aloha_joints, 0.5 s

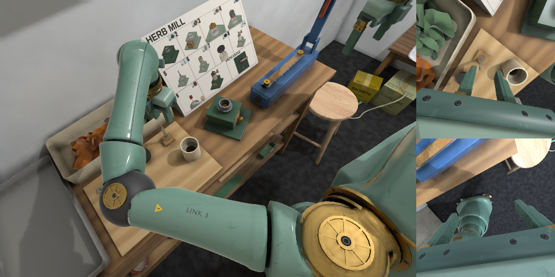R joints 137 55 -101 119 154 -118 103, 424 -238 245, 0 0 -100, 0 -100 0, 110. L joints 98 52 -74 84 131 -126 22, 570 348 140, 0 0 -100, -81 -58 0, 36. Torso joints 229. Base. Camera 158 376 641, 47 -19 -86, -48 -87 -7
[1.707, 0.910, -1.299, 1.474, 2.278, -2.207, 0.380, 0.32, 2.383, 0.963, -1.762, 2.079, 2.692, -2.052, 1.795, 1.00, 0.229, 0.000, 0.000, 0.000]

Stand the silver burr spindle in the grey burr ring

[1.687, 0.929, -1.291, 1.448, 2.246, -2.180, 0.374, 0.32, 2.383, 0.962, -1.762, 2.079, 2.692, -2.052, 1.795, 1.00, 0.229, 0.000, 0.000, 0.000]
